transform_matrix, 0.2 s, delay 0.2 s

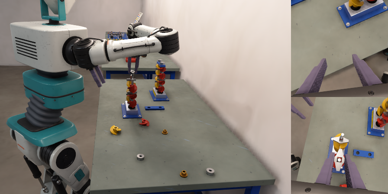R 448 -128 265, 29 31 -91, 73 -69 0, 25. L 466 153 119, 22 -37 -90, -86 -51 0, 67. Base. Camera -541 -990 629, 74 57 -37, 62 -78 5
right matrix: 0.624 0.725 0.290 0.448 0.657 -0.689 0.307 -0.128 0.422 -0.001 -0.906 0.265; gripper: 0.025
left matrix: 0.458 -0.862 0.215 0.466 -0.780 -0.506 -0.367 0.153 0.426 0.000 -0.905 0.119; gripper: 0.067
base: 0.000 0.000 0.000

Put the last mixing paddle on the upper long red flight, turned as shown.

right matrix: 0.625 0.725 0.290 0.449 0.657 -0.689 0.307 -0.128 0.423 -0.001 -0.906 0.235; gripper: 0.014
